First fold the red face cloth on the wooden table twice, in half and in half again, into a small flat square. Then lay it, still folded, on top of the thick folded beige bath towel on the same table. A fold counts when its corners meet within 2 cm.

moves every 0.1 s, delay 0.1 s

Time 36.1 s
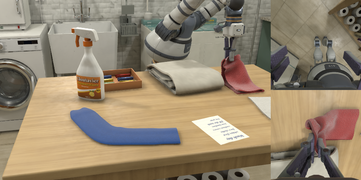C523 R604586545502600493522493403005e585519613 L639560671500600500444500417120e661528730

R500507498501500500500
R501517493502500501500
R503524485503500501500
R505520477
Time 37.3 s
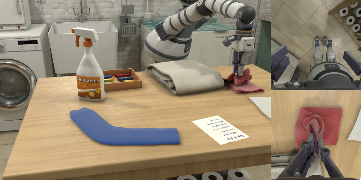C523 R608596524501600496522496403005e583538590 L639560671500600500444500417120e661528730

hold
hold
R503501490496500498500
R505503481493500496500
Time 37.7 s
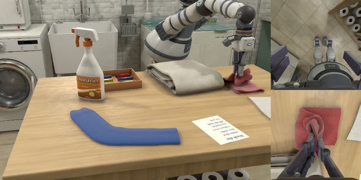C523 R608595524502600495522495403005e583537590 L639560671500600500444500417120e661528730

R506506476490500494500
R506509476490501494500
R505514479492501496500
R504517483494500497500
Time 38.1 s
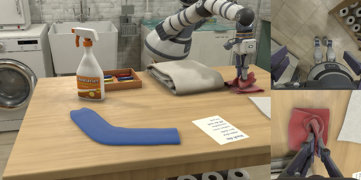C523 R610597516508599485521484404005e582539588 L639560671500600500444500417120e661528730

R503514489
R501506496498500499500
hold
hold
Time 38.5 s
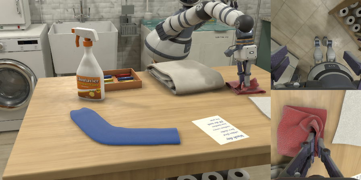C523 R611602512510598481521479405005e582542587 L639560671500600500444500417120e661528730

hold
R498485508502500501500e502494506
R496470518504500502500
R494460527507500504500
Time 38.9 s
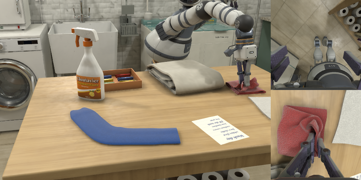C523 R611602512510598481521479405005e583541587 L639560671500600500444500417120e661528730

R493463532509500506500
R493470536509500506500
R492478540507500504500
R491486545504500503500
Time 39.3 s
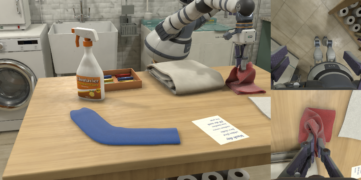C523 R609588522505599488522488403005e583533593 L639560671500600500444500417120e661528730

R490494546
R490508544e508478543
R491522540
R492535532
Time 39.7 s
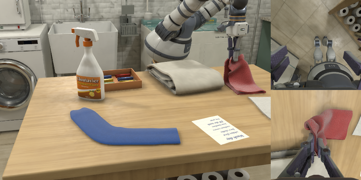C523 R605585540503600492522491403005e584521609 L639560672500600500444500417120e661528730

R494538522
R497527512
R499512505
hold
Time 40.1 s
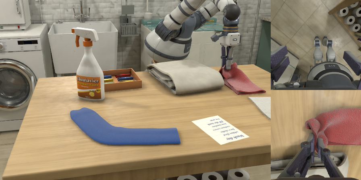C523 R603597550502600493522493403005e587520617 L639560671500600500444500417120e661528730

hold
hold
R502500494507500502500
R503501488513500503500
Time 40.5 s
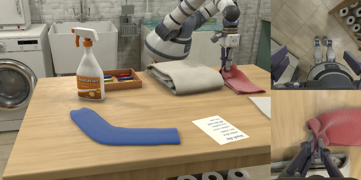C523 R603598550502600493522493403005e587520617 L639560672500600500444500417120e661528730

R505502480517500504500
R505502476514500503500
R505500474509500501500
R505499473
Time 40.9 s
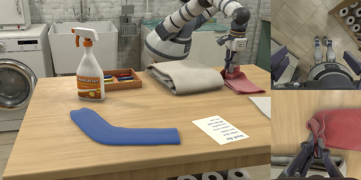C523 R605598543496599512522513403005e586529601 L639560671500600500444500417120e661528730

R506498473500501498500
R506498473497501497500
R505498474493500494500
R504498476490500493500
